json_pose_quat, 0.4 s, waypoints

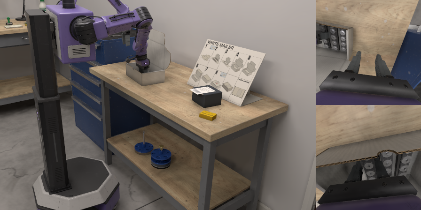R 488 33 21, 14 1 -99, -4 100 0, 37. L 466 272 191, 9 1 -100, -3 100 0, 43. Base. Camera -316 -1701 670, 42 81 -40, 89 -45 2
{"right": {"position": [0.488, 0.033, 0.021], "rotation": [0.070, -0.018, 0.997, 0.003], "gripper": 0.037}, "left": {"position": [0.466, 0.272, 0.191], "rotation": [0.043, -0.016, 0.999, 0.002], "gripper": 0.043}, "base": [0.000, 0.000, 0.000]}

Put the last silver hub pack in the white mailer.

{"right": {"rotation": [0.070, -0.014, 0.997, 0.002], "gripper": 0.052}}
